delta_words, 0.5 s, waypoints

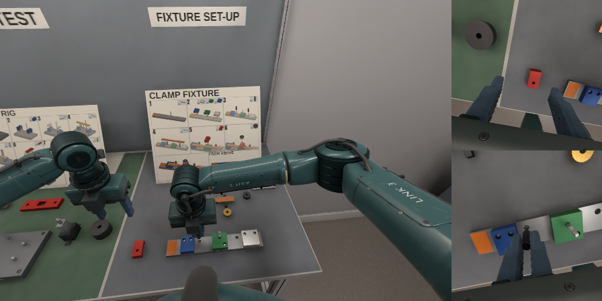R -78 518 262, 2 100 0, 100 -2 9, 11. L -283 439 273, 0 100 0, 99 0 11, 60. Base. Head -6 40. Camera 583, 0 64 77, 100 0 0

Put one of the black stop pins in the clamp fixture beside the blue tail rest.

R left 3 down 9 near 4 close 10 L right 0 B500500500
